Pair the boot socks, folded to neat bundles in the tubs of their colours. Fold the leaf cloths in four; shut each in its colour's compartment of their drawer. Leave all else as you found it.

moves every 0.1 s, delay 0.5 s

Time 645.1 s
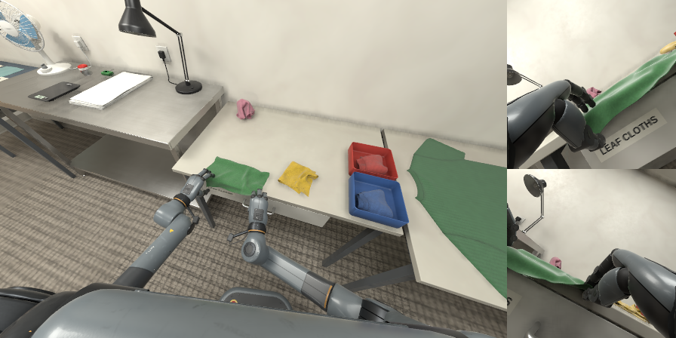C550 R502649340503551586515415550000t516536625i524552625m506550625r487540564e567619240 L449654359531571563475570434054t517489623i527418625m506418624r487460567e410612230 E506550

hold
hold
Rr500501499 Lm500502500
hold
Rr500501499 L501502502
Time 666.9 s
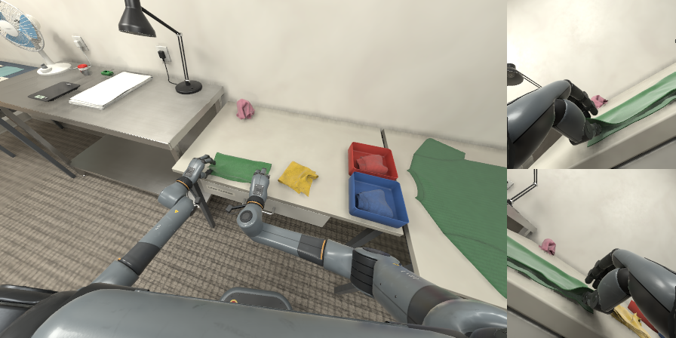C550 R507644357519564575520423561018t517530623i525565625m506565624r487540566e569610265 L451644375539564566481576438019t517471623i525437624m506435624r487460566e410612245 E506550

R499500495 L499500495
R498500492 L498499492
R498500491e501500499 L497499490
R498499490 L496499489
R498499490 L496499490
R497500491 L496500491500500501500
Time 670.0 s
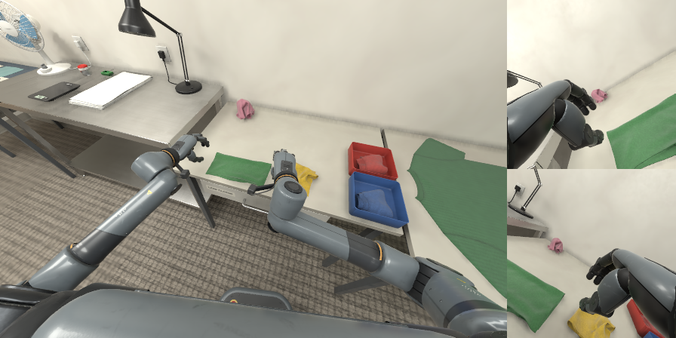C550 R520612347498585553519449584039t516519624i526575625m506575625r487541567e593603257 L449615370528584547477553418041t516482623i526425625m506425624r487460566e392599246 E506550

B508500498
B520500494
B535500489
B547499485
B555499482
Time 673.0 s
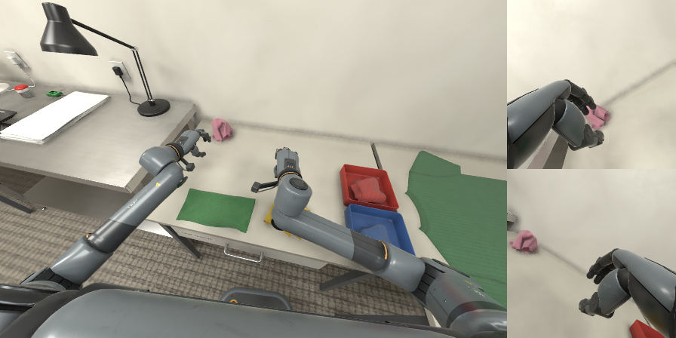C550 R522611347497585552519449584041t516518624i526576625m506576625r487541567e595603257 L450616379526583549480555419042t516483623i526424625m506424624r487460566e396601253 E506550

L503514529503496500500
L503515528503496500500
L503516528503496501500
L503518528503496501500
L504518527503496500500
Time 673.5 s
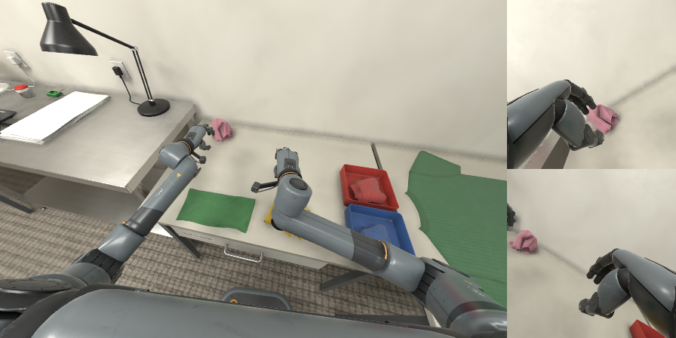C550 R522611347497585552519450584041t516518624i526576625m506576625r487541567e595603257 L451622395522580557485560421043t516483623i526423625m506423624r487460566e410608263 E506550

L503520526503496500500
L503520524503496500500
L502520521
L502518518
L500514513
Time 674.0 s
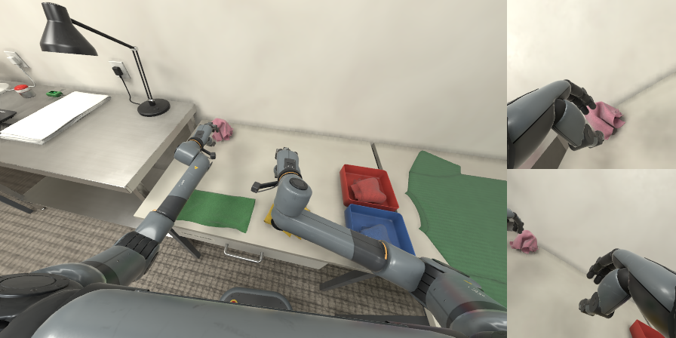C550 R522611347497585552519450584041t516518624i526576625m506576625r487541567e595603257 L452631411517577562490564424043t516483623i526423625m506423624r487460566e426610274 E506550

L501511508
L500505504
hold
hold
hold
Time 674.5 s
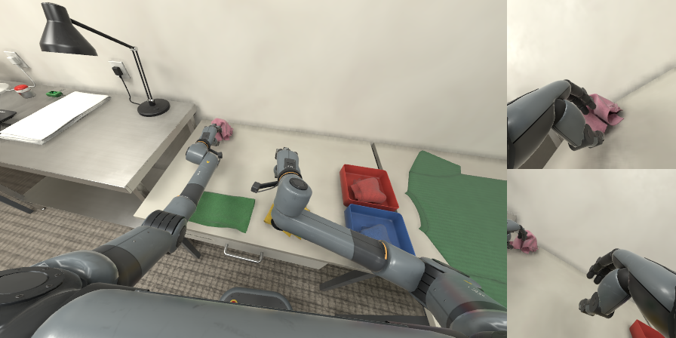C550 R522611347497585552519450584041t516518624i526576625m506576625r487541567e595603257 L454641423515575565493566425043t516483623i526423625m506423624r487460566e443605286 E506550

hold
hold
L499501500
hold
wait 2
L500499500
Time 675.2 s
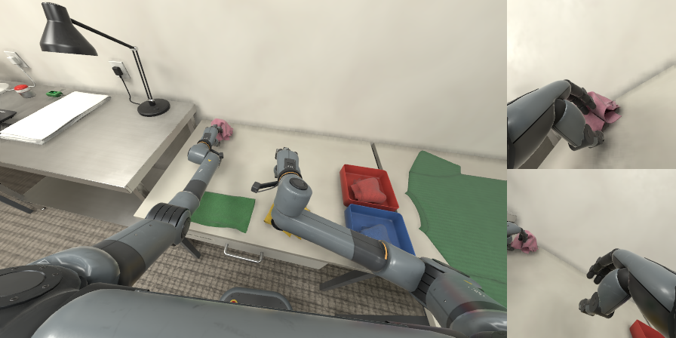C550 R522611347497585552519450584041t516518624i526576625m506576625r487541567e595603257 L454643424515575565494566425043t516483623i526423625m506423624r487460566e446602290 E506550

hold
L500500501t501498500i500501500m500501500
L499501502t501491499i500504499m500504499r500500499
L499501504500499501500t500495500i500505500m500505500r500500501
L498502506t500497500m500504500
L500503506t500494501i499508501m500508501r500500501
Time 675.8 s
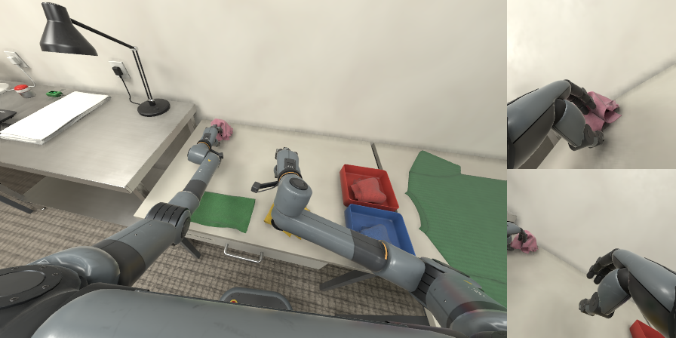C550 R522611347497585552519450584041t516518624i526576625m506576625r487541567e595603257 L454643424515575565494566425043t516483623i526423625m506423624r487460566e445602290 E506550

L499504505t500501500i500500501m500501500
L500504503t500493499i500503499m500504499r500500498
L500503501501500500500t500498500i500505500m500504500r500500499
L500504498
L500503498t500499501i500505500m500504500r500500501
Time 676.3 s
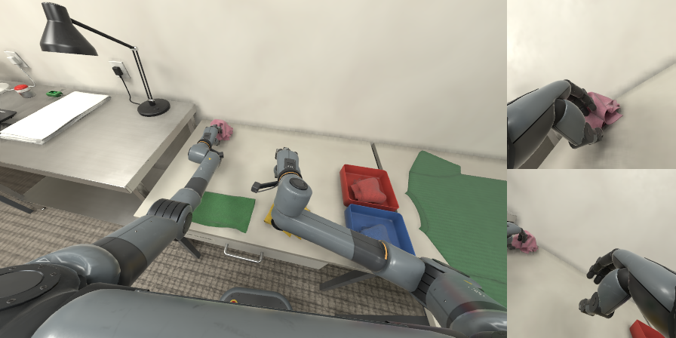C550 R522611347497585552519450584041t516518624i526576625m506576625r487541567e595603257 L453644426514575565494566425033t517477623i526428624m506428624r487460567e447599293 E506550

L500503498t500498501i499507500m500505500
Lt499498501m500505500
Lt499498500i499506499m500505500
Lt500497500i499507499m500505500
Lt500497500m500505500
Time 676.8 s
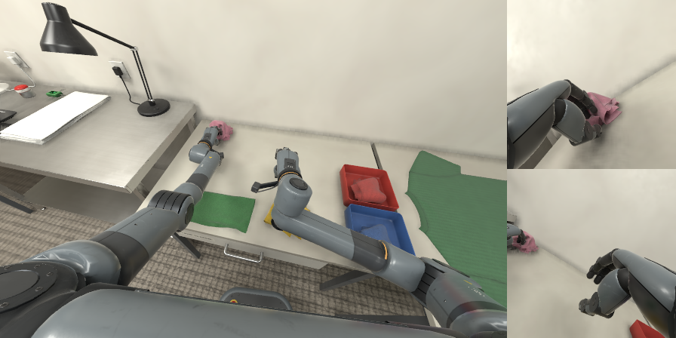C550 R522611347497585552519450584041t516518624i526576625m506576625r487541567e595603257 L453645427514574566494567426020t517471623i525435625m506435625r487460566e448596296 E506550

Lt500497500i500504500m500505500
Lt500496500i500505500m500506500
Lt500496500m500506500
Lt500495500i499506499m500506500
Lt500495498i500504498m500503498
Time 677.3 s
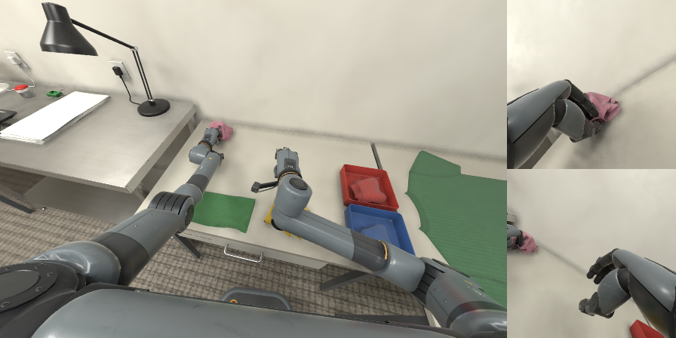C550 R522611347497585552519450584041t516518624i526576625m506576625r487541567e595603257 L453646427514574566494567426006t517465623i524444624m506442625r487460567e448596296 E506550

Lt501484495i499510497m500508496r500500498
Lt503475490i499514494m500512493r500500497
Lt503472489i499515494m500513493
L500498500r500500497
L499490499499501499500r500500497
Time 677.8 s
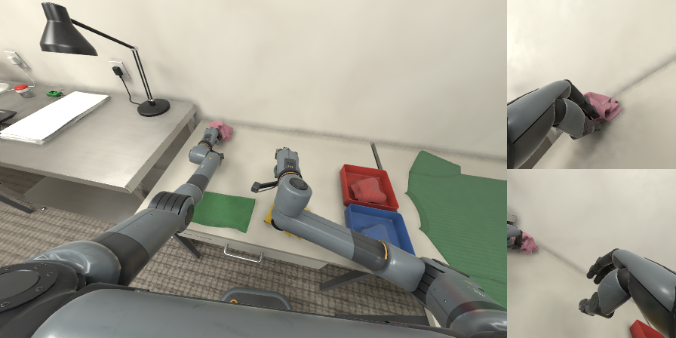C550 R522611347497585552519450584041t516518624i526576625m506576625r487541567e595603257 L453646427514574566494567426000t517464624i524447626m506448626r487460567e448596296 E506550

L498480498r500500497
L498470496498502499500r500500497
L499463495498504498500r500500497
L501462493498505497500
L501464492497505497500r500499498
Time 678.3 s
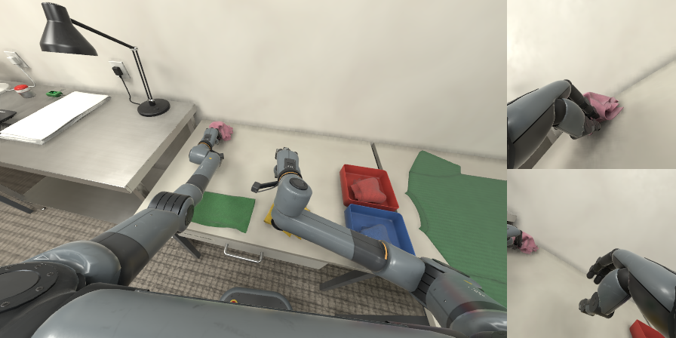C550 R522611347497585552519450584041t516518624i526576625m506576625r487541567e595603257 L453646427514574566494567426000t516464624i524448625m506451625r487459564e448597296 E506550

L502464491496505497500r500499498
L503465489496506497500
L505465488496507497500r500499499
L506465486496507497500e460472501
L507465484496506497500r500499499e464471500
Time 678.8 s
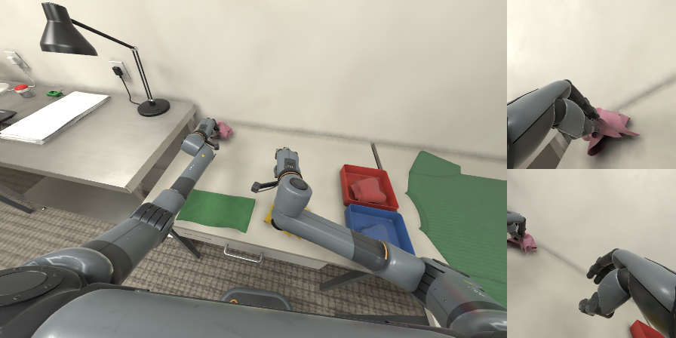C550 R522611347497585552519450584041t516518624i526576625m506576625r487541567e595603257 L453630425519576562492564424000t516464624i524449625m506451624r487459559e433602289 E506550

L508465483496506497500
L509464483496506497500t504473489
L510465482496507497500
L510466482496507497500
L509466483496506497500
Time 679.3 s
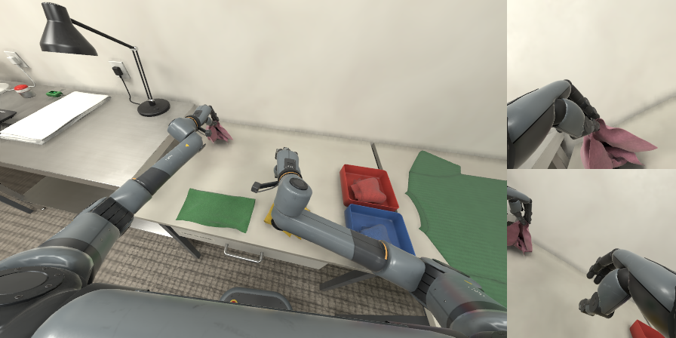C550 R522611347497585552519450584041t516518624i526576625m506576625r487541567e595603257 L455612418529579554487559421000t516464624i524449625m506451624r487458557e410592288 E506550

L509466483496506497500
L509465484496507497500
L508464485496507497500
L508465486495506497500
L509466485495506498500
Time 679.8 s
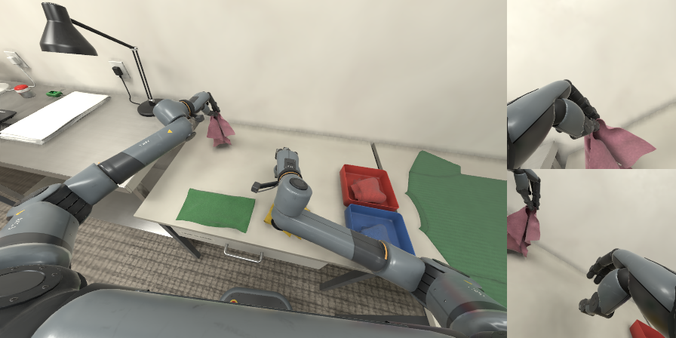C550 R522611347497585552519450584041t516518624i526576625m506576625r487541567e595603257 L461593408539581545481554418000t516463624i524449625m506451624r486457556e396576287 E506550

L510465485496507497500
L510466485496507497500
L510466485496506497500
L510466485496506497500
L510467485496507497500
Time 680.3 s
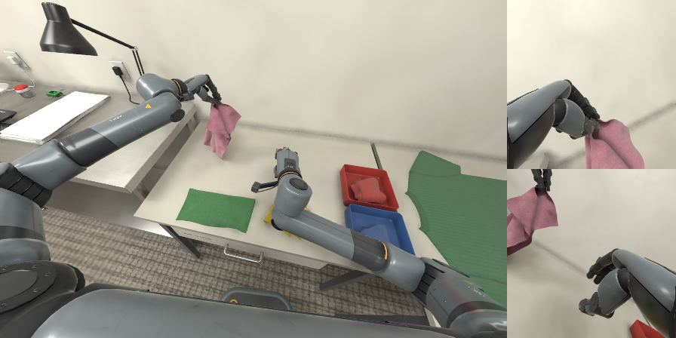C550 R522611347497585552519450584041t516518624i526576625m506576625r487541567e595603257 L465575399548581534475549417000t516463624i524449625m506451624r486457556e389560287 E506550

L509471487496506497500
L508475489496505498500
L506481492497504498500
L504485494498503499500
hold
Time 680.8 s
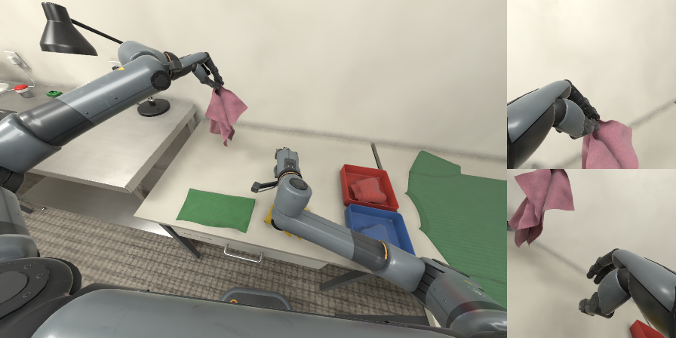C550 R522611347497585552519450584041t516518624i526576625m506576625r487541567e595603257 L471557391555580522468545417000t516463624i524450625m506451624r486457556e387549287 E506550

L500497500
L500500500
hold
hold
hold
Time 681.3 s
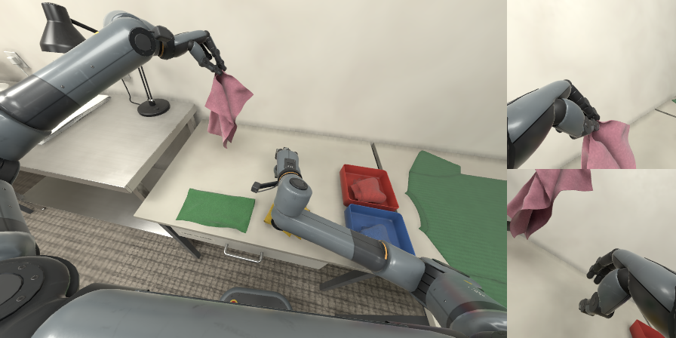C550 R522611347497585552519450584041t516518624i526576625m506576625r487541567e595603257 L475545385560579512462541417000t515463624i524451625m506451624r486457556e388546288 E506550

hold
hold
hold
hold
hold
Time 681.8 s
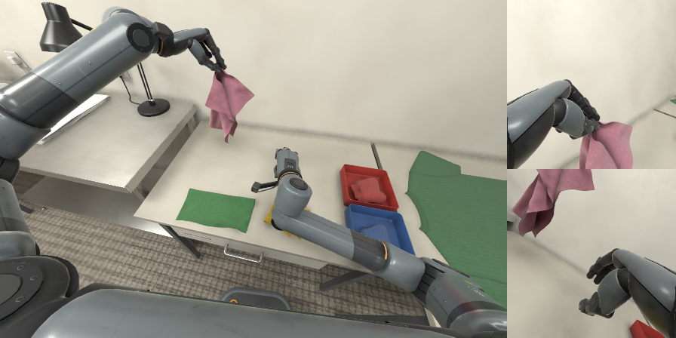C550 R522611347497585552519450584041t516518624i526576625m506576625r487541567e595603257 L475544385560579512462541417000t515463624i524451625m506451624r486457556e389546288 E506550

hold
hold
hold
hold
hold
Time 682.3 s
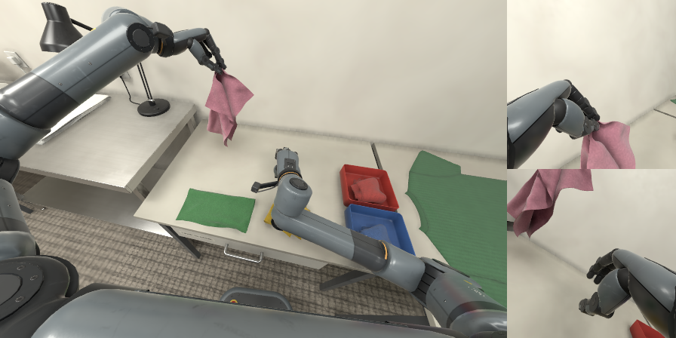C550 R522611347497585552519450584041t516518624i526576625m506576625r487541567e595603257 L475544385560579512462541417000t515463624i524451625m506451624r486457556e389546288 E506550

hold
hold
hold
hold
hold
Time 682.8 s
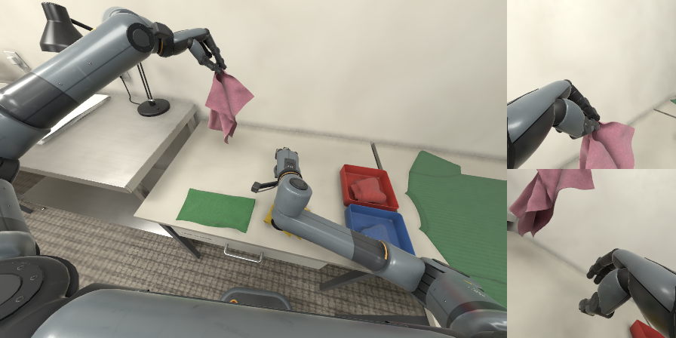C550 R522611347497585552519450584041t516518624i526576625m506576625r487541567e595603257 L475544385560579512462541417000t515463624i524451625m506451624r486457556e389546288 E506550

hold
hold
hold
hold
hold
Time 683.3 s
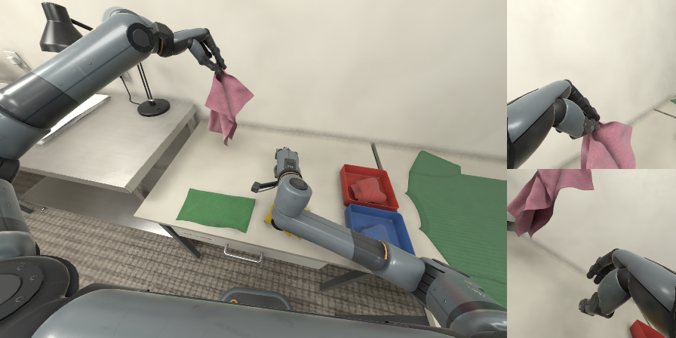C550 R522611347497585552519450584041t516518624i526576625m506576625r487541567e595603257 L475544385560579512462541417000t515463624i524451625m506451624r486457556e389546288 E506550

hold
hold
hold
hold
hold
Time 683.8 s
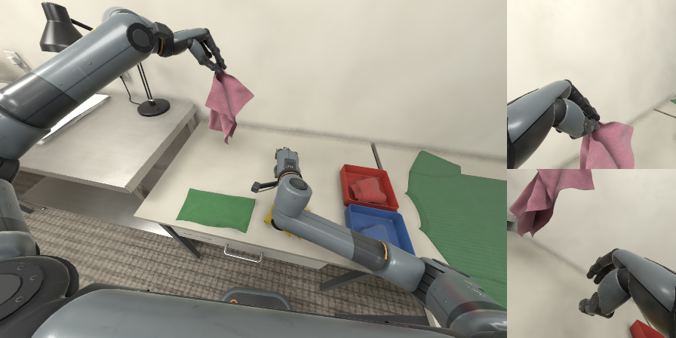C550 R522611347497585552519450584041t516518624i526576625m506576625r487541567e595603257 L475544385560579512462541417000t515463624i524451625m506451624r486457556e389546288 E506550

R502495502499497503500
R504490504498494506500t500501500i500499500m500499500
R506485507498492509500
R508482510497490511500i500498500
R508479511497488512500i500499500m500499500
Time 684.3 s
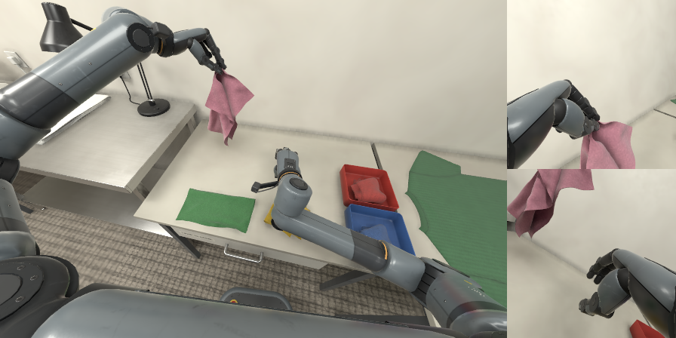C550 R522611347497585552519450584041t516518624i526576625m506576625r487541567e595603257 L475544385560579512462541417000t515463624i524451625m506451624r486457556e389546288 E506550

R507478512497488512500t500502500
R507478513497488512500t500501500i500499500m500499500
R506478515497488512500t500502500e518476504
R506478515496489512500i500499500m500499500
R507478516496489512500
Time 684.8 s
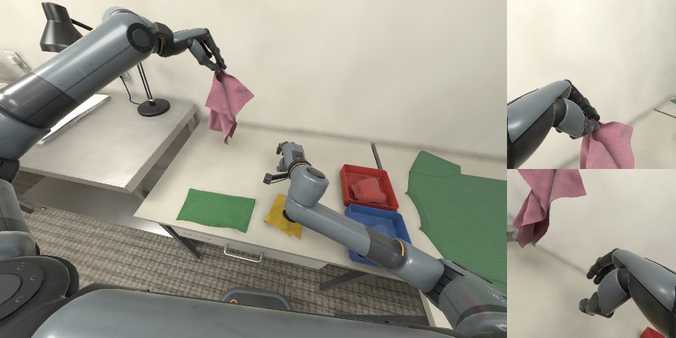C550 R524605350481586547515455588040t516519624i526575625m506575625r487541567e601599255 L475544385560579512462541417000t515463624i524451625m506451624r486457556e389546288 E506550

R506478517495489512500i500499500m500499500
R505476520494490512500
R503474524493491512500
R502473529492491512500
R499473531491491512500
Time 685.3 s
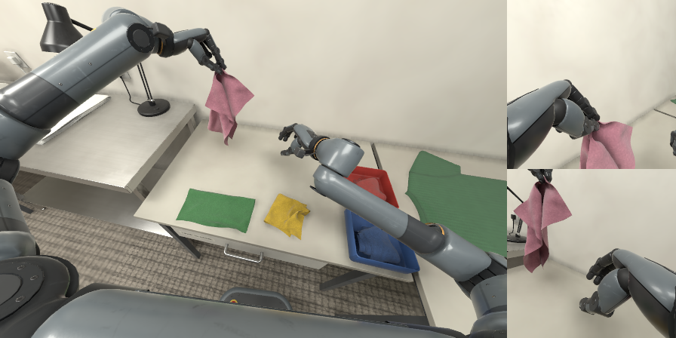C550 R526594357453581534504463593037t517520624i526573625m506574625r487541567e610587256 L475544385560579512462541417000t515463624i524451625m506451624r486457556e389546288 E506550

R497472532491492512500
R494473531491492512500
R491475528491491512500t500501500i500499500m500499500
R488478524492491512500
R486482519492491512500t500502500
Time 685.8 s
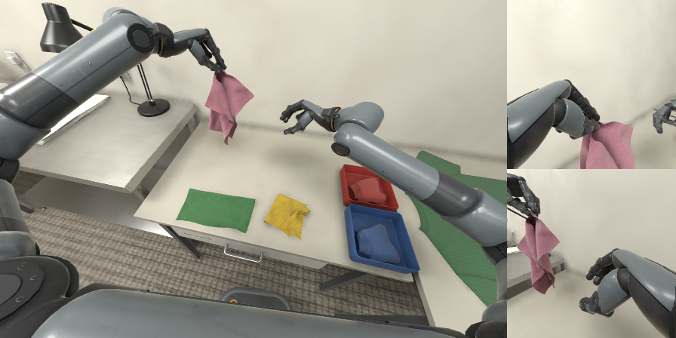C550 R527580368431571514493473596035t517521624i526573625m506573625r487541567e614571266 L475544385560579512462541417000t515463624i524451625m506451624r486457556e388546288 E506550

R483486511491492512500t500501500
R480490503491493512500i500499500m500499500
R478494497491495511500
R479495494492496509500
R482497493494497507500
